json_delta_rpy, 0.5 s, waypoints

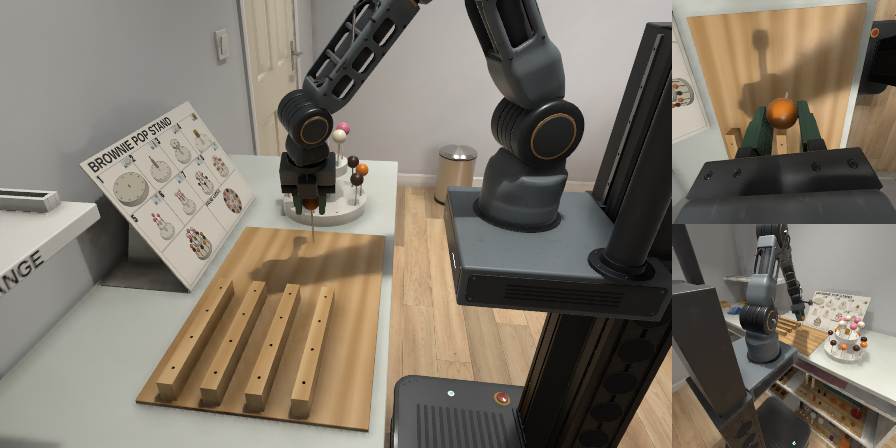R 448 54 163, 5 -30 -95, -99 -13 -1, 32. Base. Camera 295 760 539, 13 -85 -50, -99 -14 -1

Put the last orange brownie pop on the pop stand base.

{"arm": {"position": {"x": -13.2, "y": -193.2, "z": -9.5}, "rotation": {"roll": -0.8, "pitch": 0.0, "yaw": 5.4}, "grip": 0.30}}
